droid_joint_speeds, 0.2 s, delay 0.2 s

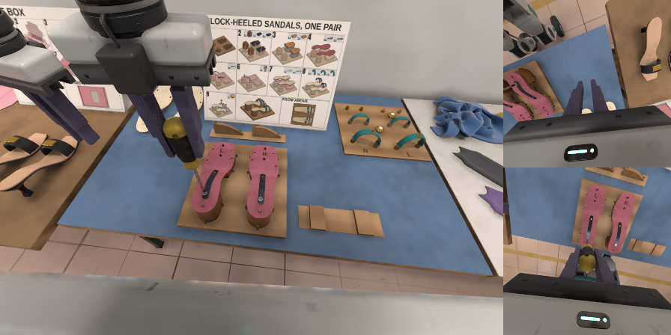R joints 128 -8 -100 81 -50 83 83, 337 117 240, 0 0 -100, 1 -100 0, 32. L joints 117 70 -103 108 102 -99 23, 410 360 181, 0 0 -100, 26 97 0, 19. Torso joints 362. Head 3 55. Camera 142 3 470, 57 3 -82, 5 -100 0

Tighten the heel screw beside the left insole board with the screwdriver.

[-0.22, 0.08, 0.26, 0.10, -0.30, 0.14, -1.53, 1.00, 0.00, 0.00, 0.00, 0.01, 0.00, 0.00, 0.01, 0.85, 0.000, 0.00, 0.00]
